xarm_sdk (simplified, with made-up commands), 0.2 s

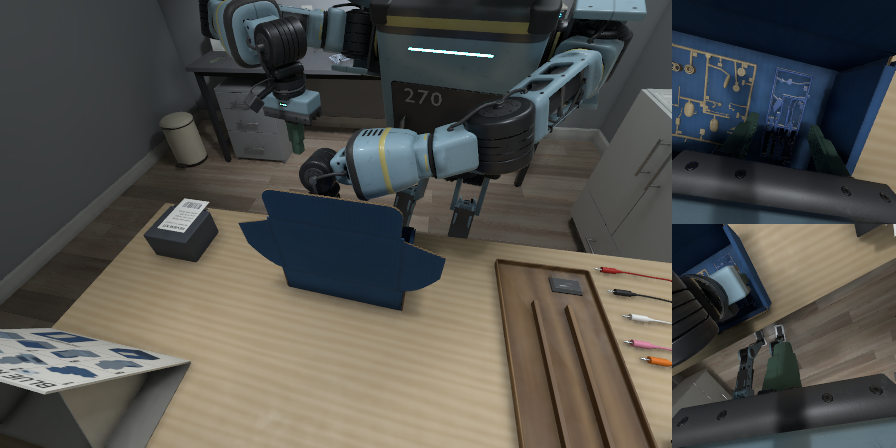R 378 -239 232, 0 0 -100, 0 -100 0, 0. L 478 -132 37, 15 3 -99, 20 -98 0, 63. Base. Camera 877 153 602, -61 -38 -70, -48 88 -7
right.set_servo_cartesian([378.0, -238.7, 231.8, -180.0, 0.0, -0.1])
right.set_gripper_position(0)
left.set_servo_cartesian([478.2, -131.6, 36.8, 180.0, -9.1, 11.7])
left.set_gripper_position(491)
base.move(0.0, 0.0, 0.0)

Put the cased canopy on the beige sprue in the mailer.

right.set_servo_cartesian([377.8, -238.6, 231.8, -180.0, 0.0, -0.1])
right.set_gripper_position(3)
left.set_servo_cartesian([478.8, -130.8, 84.8, 180.1, -9.1, 11.8])
